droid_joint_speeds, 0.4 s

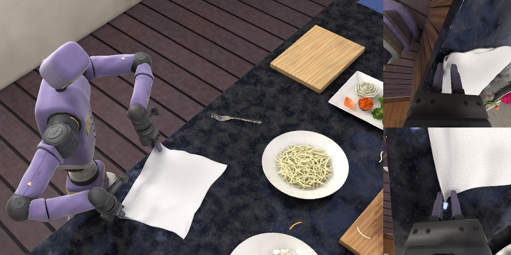R joints 105 120 -116 135 -93 69 -51, 193 -296 24, 17 26 -95, 91 -42 5, 14. L joints 87 19 -99 117 61 -78 167, 313 -28 23, 28 -13 -95, 86 -40 31, 14. Torso joints 398. Camera 503 -1168 1440, -3 66 -75, 100 -3 -6

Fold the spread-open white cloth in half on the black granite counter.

[-0.02, 0.07, 0.05, 0.07, 0.01, 0.04, 0.00, 0.53, 0.07, 0.03, -0.05, 0.11, 0.03, 0.01, 0.09, 0.52, -0.001]
